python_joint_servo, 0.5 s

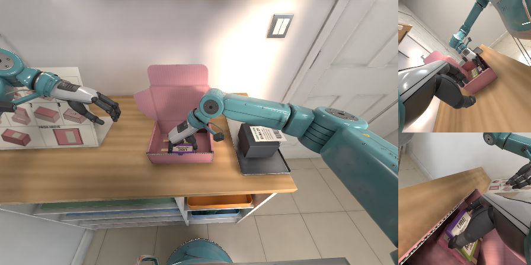R joints 85 19 -82 93 90 -59 -30, 458 48 40, 7 1 -100, -14 99 0, 58, tips 14 -3 125, 16 95 127, 6 45 63. L joints 69 56 -38 84 117 -90 -60, 502 282 162, 2 -25 -97, -7 96 -26, 36, tips 15 -21 124, 21 -72 125, 4 -73 125. Torso joints 260. Base. Camera 166 -3 453, 67 -3 -74, -4 -100 0
right.servo_j([1.479, 0.333, -1.437, 1.627, 1.574, -1.025, -0.524])
right.gripper.move(0.058)
right.move_thumb(0.014, -0.003, 0.125)
right.move_index(0.016, 0.095, 0.127)
right.move_middle(0.006, 0.045, 0.063)
left.servo_j([1.201, 0.975, -0.655, 1.470, 2.034, -1.562, -1.040])
left.gripper.move(0.036)
left.move_thumb(0.015, -0.021, 0.124)
left.move_index(0.021, -0.072, 0.125)
left.move_middle(0.004, -0.073, 0.125)
torso.move(0.260)
base.move(0.000, 0.000, 0.000)

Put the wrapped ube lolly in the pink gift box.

right.servo_j([1.468, 0.336, -1.441, 1.626, 1.566, -1.018, -0.530])
right.gripper.move(0.042)
right.move_thumb(0.015, 0.008, 0.126)
right.move_index(0.015, 0.088, 0.128)
left.move_thumb(0.016, -0.021, 0.124)
left.move_middle(0.004, -0.073, 0.126)
